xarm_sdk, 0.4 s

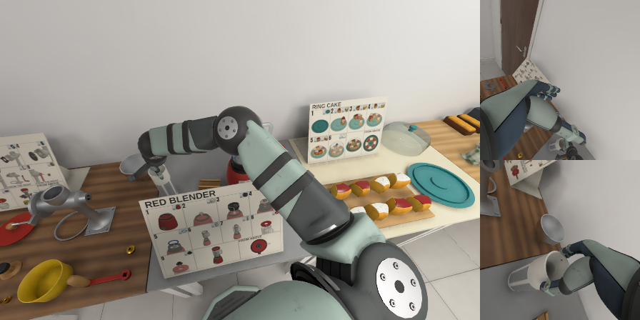R 626 45 183, 0 0 -100, 97 23 0, 57, tips 13 6 105, 19 78 107, 5 74 106, -8 35 47. L 491 265 693, 55 -77 -33, -70 -64 32, 81, tips 13 10 103, 18 -89 104, 3 -89 105, -11 -90 102. Base. Head -28 49. Camera 124 -35 709, 58 -32 -75, -48 -88 0
right.set_servo_cartesian([626.2, 44.9, 183.4, -179.9, -0.3, 103.1])
right.set_gripper_position(606)
right.move_thumb(13.1, 6.1, 104.7)
right.move_index(19.2, 78.0, 107.2)
right.move_middle(5.4, 74.4, 105.5)
right.move_ring(-8.4, 34.8, 47.2)
left.set_servo_cartesian([491.4, 265.2, 692.8, 135.9, -62.7, -6.8])
left.set_gripper_position(850)
left.move_thumb(12.6, 10.3, 103.3)
left.move_index(17.7, -89.0, 104.3)
left.move_middle(3.4, -89.5, 105.3)
left.move_ring(-10.6, -90.1, 102.1)
base.move(0.0, 0.0, 0.0)
head.move(-28.5, 48.6)

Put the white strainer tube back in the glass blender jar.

right.set_servo_cartesian([626.0, 45.5, 218.9, -179.9, -0.3, 103.1])
right.set_gripper_position(450)
right.move_thumb(12.5, 17.7, 104.0)
right.move_index(19.2, 78.6, 107.8)
right.move_middle(5.4, 64.5, 104.3)
right.move_ring(-8.4, 35.8, 46.3)
left.set_servo_cartesian([491.1, 265.0, 692.9, 136.0, -62.7, -6.9])
base.move(-0.1, 0.1, 0.0)
head.move(-28.4, 48.6)
